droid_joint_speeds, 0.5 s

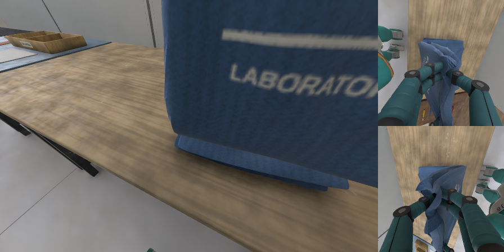R joints 117 69 -63 132 108 -92 -93, 324 -121 362, 38 4 -93, -92 -9 -38, 1, tips 0 -18 145, 12 2 145, -12 0 146. L joints 122 53 -64 128 -71 97 110, 304 60 362, 37 4 -93, 92 9 37, 1, tips 0 17 144, 12 -2 145, -12 -2 146. Torso joints 487. Base. Head 22 45. Camera 184 30 227, 66 27 -71, 37 -93 0

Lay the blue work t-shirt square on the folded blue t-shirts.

[0.00, 0.01, 0.00, 0.00, 0.00, 0.00, 0.00, 1.00, 0.000, 0.000, 0.000, 0.000, 0.000, 0.000, 0.000, 0.000, 0.000, 0.00, -0.01, 0.00, 0.00, 0.00, 0.00, 0.00, 1.00, 0.000, 0.000, 0.000, 0.000, 0.000, 0.000, 0.000, 0.000, 0.000, 0.000, 0.000, 0.002, -0.001, 0.00, 0.00]
